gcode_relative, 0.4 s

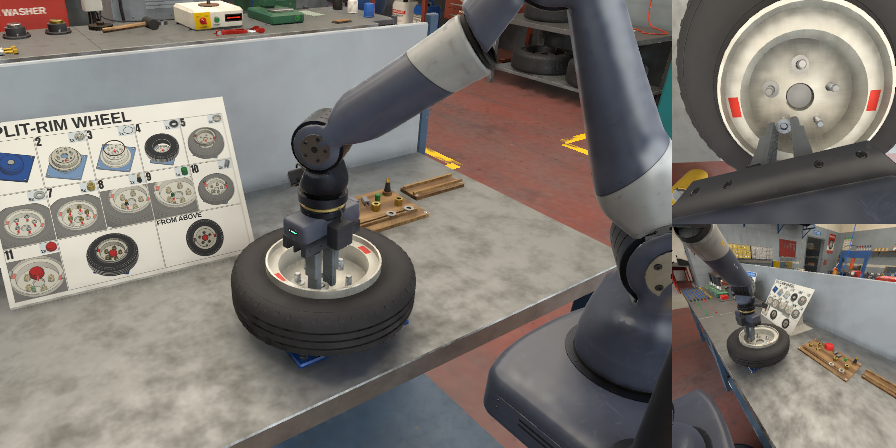R 393 281 90, 0 0 -100, 22 -98 0, 21. Base. Camera -202 661 573, 73 -49 -48, -55 -83 2

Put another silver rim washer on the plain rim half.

G91 G1 X1.0 Y0.3 Z-11.2 A0.0 B0.0 C0.0 S0.0
